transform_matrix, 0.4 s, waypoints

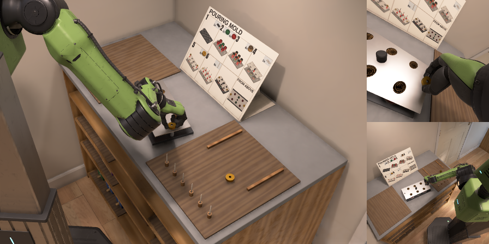R 277 -456 68, -1 3 -100, 41 -91 -3, 21, tips 14 27 125, 23 64 125, 7 64 125, -10 43 56. Base. Camera -799 -543 1120, 72 3 -69, 6 -100 1
matrix: 0.913 0.408 -0.012 0.277 0.408 -0.912 0.032 -0.456 0.002 -0.034 -0.999 0.068; gripper: 0.021; thumb: 0.014 0.027 0.125; index: 0.023 0.064 0.125; middle: 0.007 0.064 0.125; ring: -0.010 0.043 0.056
base: 0.000 0.000 0.000

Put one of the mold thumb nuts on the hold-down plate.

matrix: 0.941 -0.338 0.001 0.276 -0.338 -0.941 0.017 -0.456 -0.005 -0.016 -1.000 0.068; gripper: 0.006; thumb: 0.016 0.046 0.119; index: 0.023 0.056 0.123; middle: 0.006 0.052 0.120
